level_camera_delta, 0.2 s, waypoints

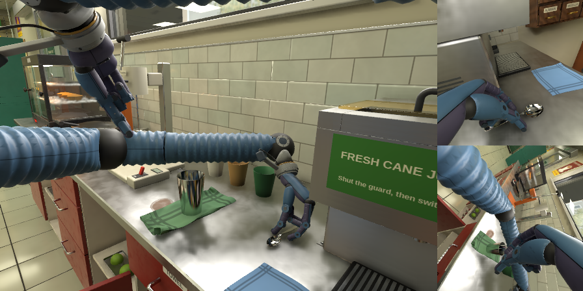R -160 91 436, 39 91 17, -41 0 91, 10, tips 17 24 144, 15 64 142, 6 34 81, -9 32 71. L 169 386 561, -37 85 -37, -77 -6 63, 14, tips 16 -19 145, 15 -61 142, 6 -36 80, -9 -31 71. Camera 1301, 0 27 96, 100 -1 0

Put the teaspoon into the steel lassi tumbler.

R500500500500500500499t498494498i500500500m500500500r500500500 L499504501500500500486t498495500i499503501m500502500r500500500
